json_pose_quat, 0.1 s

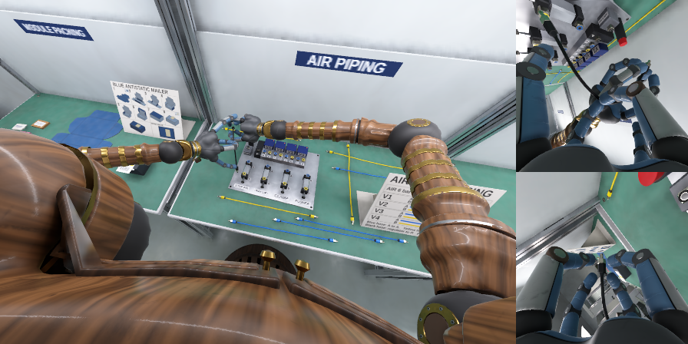R 688 302 214, 27 85 -45, -96 19 -21, 37, tips 0 -30 176, 26 0 175, 0 27 175, -27 0 175. L 576 257 244, 70 -54 -47, 38 83 -40, 0, tips 0 7 164, 115 0 177, -2 -10 164, -116 0 177. Base. Camera 102 21 871, 49 13 -86, 25 -97 0
{"right": {"position": [0.688, 0.302, 0.214], "rotation": [0.457, -0.582, 0.621, 0.258], "gripper": 0.037, "thumb": [0.000, -0.030, 0.176], "index": [0.026, 0.000, 0.175], "middle": [0.000, 0.027, 0.175], "ring": [-0.027, 0.000, 0.175]}, "left": {"position": [0.576, 0.257, 0.244], "rotation": [0.435, 0.083, 0.853, -0.275], "gripper": 0.000, "thumb": [0.000, 0.007, 0.164], "index": [0.115, 0.000, 0.177], "middle": [-0.002, -0.010, 0.164], "ring": [-0.116, 0.000, 0.177]}, "base": [0.000, 0.000, 0.000]}

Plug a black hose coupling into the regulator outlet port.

{"right": {"gripper": 0.053, "thumb": [0.000, -0.036, 0.179], "index": [0.037, 0.000, 0.179], "middle": [0.000, 0.037, 0.179], "ring": [-0.037, 0.000, 0.179]}, "left": {"thumb": [0.000, -0.011, 0.146], "middle": [0.000, 0.018, 0.138]}}
